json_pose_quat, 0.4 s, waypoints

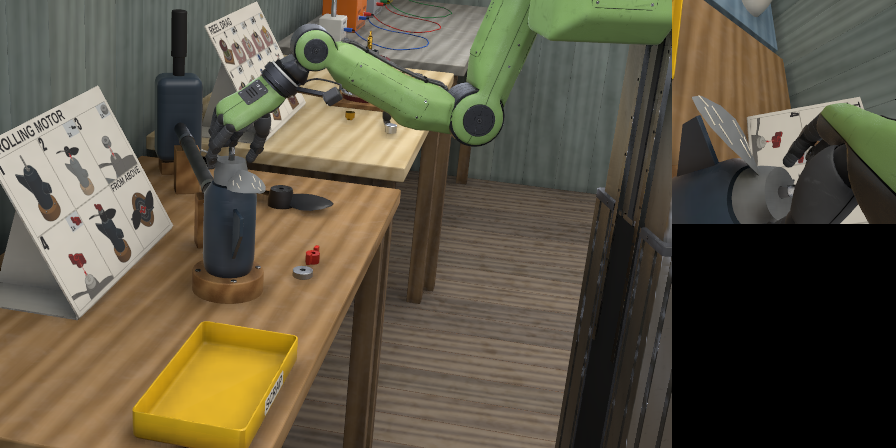R 557 -155 232, 20 -33 -92, 86 51 0, 39, tips 15 10 124, 15 84 125, 7 43 73, -10 41 65. Base. Camera 635 1413 726, -15 -92 -36, -99 14 7
{"arm": {"position": [0.557, -0.155, 0.232], "rotation": [0.172, 0.485, 0.852, -0.097], "gripper": 0.039, "thumb": [0.015, 0.010, 0.124], "index": [0.015, 0.084, 0.125], "middle": [0.007, 0.043, 0.073], "ring": [-0.010, 0.041, 0.065]}, "base": [0.000, 0.000, 0.000]}

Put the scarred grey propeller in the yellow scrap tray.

{"arm": {"position": [0.556, -0.154, 0.230], "rotation": [0.171, 0.486, 0.852, -0.096], "gripper": 0.032, "thumb": [0.015, 0.015, 0.124], "index": [0.015, 0.079, 0.125], "middle": [0.006, 0.043, 0.074]}}
